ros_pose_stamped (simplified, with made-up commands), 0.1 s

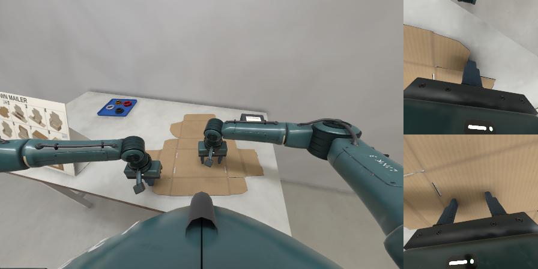R 457 -42 15, 9 0 -100, -2 100 0, 64. L 354 203 16, 0 2 -100, -2 100 2, 0. Base. Head 0 45. Camera 108 1 529, 71 0 -70, 0 -100 0
right_pose: {position: {x: 0.4565, y: -0.0417, z: 0.0154}, orientation: {x: -0.008, y: 0.999, z: 0.000, w: 0.043}}
right_gripper: {position: 0.0642}
left_pose: {position: {x: 0.3537, y: 0.2025, z: 0.0164}, orientation: {x: 0.010, y: -1.000, z: -0.010, w: 0.001}}
left_gripper: {position: 0.0000}
base: {forward: 0.0000, left: 0.0000, turn_left: 0.000}
head: {pan: 0.000, tilt: 0.785}

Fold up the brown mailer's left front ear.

right_pose: {position: {x: 0.4564, y: -0.0415, z: 0.0027}, orientation: {x: -0.008, y: 0.999, z: 0.003, w: 0.044}}
right_gripper: {position: 0.0646}
left_pose: {position: {x: 0.3556, y: 0.1937, z: 0.0324}, orientation: {x: 0.007, y: -1.000, z: -0.002, w: 0.001}}
base: {forward: 0.0000, left: -0.0002, turn_left: 0.000}
